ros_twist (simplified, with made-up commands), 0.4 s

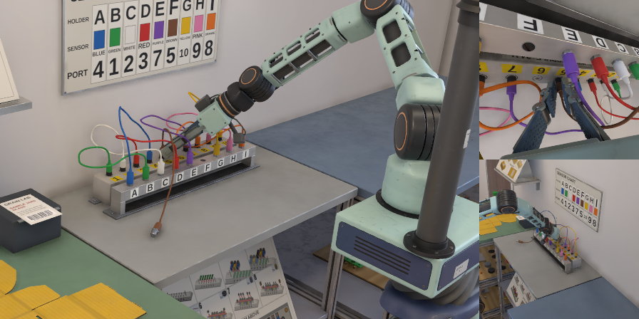R 696 19 86, 59 41 -70, -57 82 0, 13. Base. Camera -614 1305 855, 59 -70 -39, -74 -67 9

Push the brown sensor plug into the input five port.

twist: {linear: {x: 0.000, y: 0.000, z: 0.021}, angular: {x: 0.00, y: 0.00, z: 0.00}}
gripper: {position: 0.000}
cmd_vel: {linear: {x: 0.000, y: 0.000}, angular: {z: 0.000}}
